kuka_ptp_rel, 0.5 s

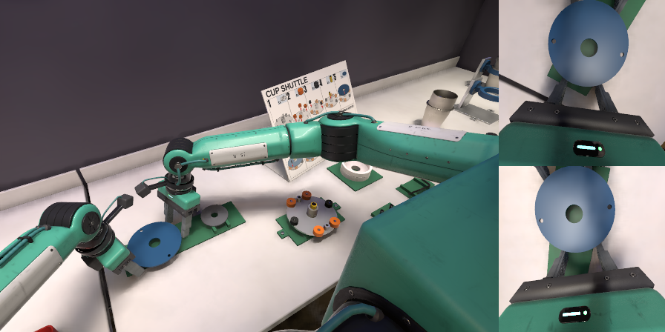R joints 75 -12 -89 57 -94 75 -45, 575 241 882, -10 24 -97, 92 38 0, 56. L joints 56 71 -71 110 83 -68 -32, 520 370 882, 10 -24 -97, -92 -39 0, 56. Torso joints 664. Base. Camera 78 286 1471, 68 -36 -64, -47 -88 0

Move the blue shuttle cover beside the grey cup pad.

R: PTP_REL {A1 -0.06, A2 -0.69, A3 -0.07, A4 -0.65, A5 -0.03, A6 -0.07, A7 0.05}
L: PTP_REL {A1 0.10, A2 -0.63, A3 0.01, A4 -0.16, A5 -0.29, A6 -0.21, A7 0.45}
